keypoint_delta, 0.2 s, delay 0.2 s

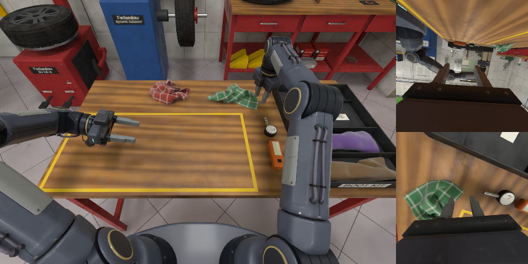R 272 545 614, 0 100 0, 42 0 -91, 37. L -214 485 378, 97 25 0, -1 4 100, 60. Base. Head 0 52. Camera 617, 0 79 61, 100 0 0

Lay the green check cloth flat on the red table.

R496505504497499505502499497 L500500500503495500501501500 B500500500
